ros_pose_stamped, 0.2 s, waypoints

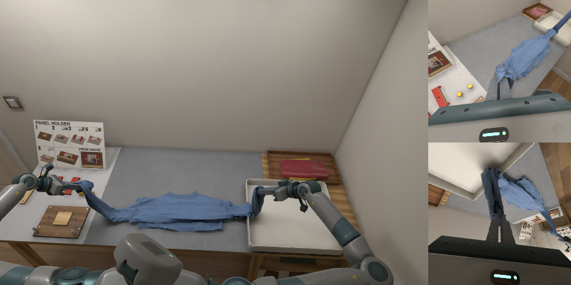R 597 -373 284, 44 57 -69, -64 74 21, 6. L 583 468 259, 46 -55 -69, -59 -78 22, 3. Base. Camera -176 -174 1349, 71 3 -70, 6 -100 2
right_pose: {position: {x: 0.5970, y: -0.3734, z: 0.2843}, orientation: {x: -0.283, y: 0.875, z: 0.223, w: 0.322}}
right_gripper: {position: 0.0061}
left_pose: {position: {x: 0.5826, y: 0.4680, z: 0.2588}, orientation: {x: 0.885, y: -0.254, z: 0.324, w: 0.218}}
left_gripper: {position: 0.0029}
base: {forward: 0.0000, left: 0.0000, turn_left: 0.000}

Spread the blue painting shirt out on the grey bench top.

right_pose: {position: {x: 0.5826, y: -0.3328, z: 0.2563}, orientation: {x: -0.292, y: 0.893, z: 0.217, w: 0.265}}
left_pose: {position: {x: 0.5691, y: 0.4403, z: 0.2287}, orientation: {x: 0.901, y: -0.269, z: 0.263, w: 0.218}}
left_gripper: {position: 0.0015}
base: {forward: 0.0001, left: -0.0002, turn_left: 0.000}
